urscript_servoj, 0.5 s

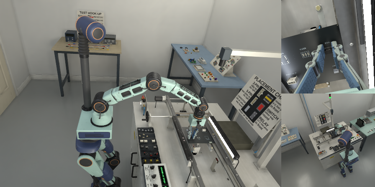R joints 7 54 0 64 1 62 -98, 660 -73 124, 0 2 -100, -100 0 0, 19. Torso joints 377. Base. Camera 119 -1007 1066, 13 84 -53, 99 -10 9
servoj([0.1234, 0.9379, -0.0017, 1.1193, 0.0252, 1.0874, -1.7111])
rq_move(219)
set_torso([0.377])
set_base([0.000, 0.000, 0.0000])

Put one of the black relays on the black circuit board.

servoj([0.1294, 0.9346, 0.0057, 1.1310, 0.0320, 1.0792, -1.7197])
rq_move(237)
set_base([0.000, 0.000, 0.0001])
